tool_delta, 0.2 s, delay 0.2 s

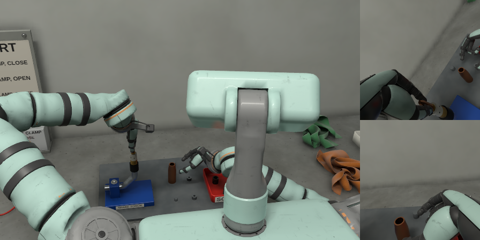R 20 724 917, -78 62 10, 13 0 99, 29, tips 13 11 104, 13 68 105, 6 37 62. L -122 612 854, 0 100 1, -6 1 -100, 1, tips 13 -30 105, 13 -48 105, 6 -38 53. Base. Camera 805, 1 52 85, 100 -1 0

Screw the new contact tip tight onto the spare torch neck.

R500500500500500500499t500500500i500500500m500500500 L500499500500500499510t500508499i500492500m500500501 B500500500
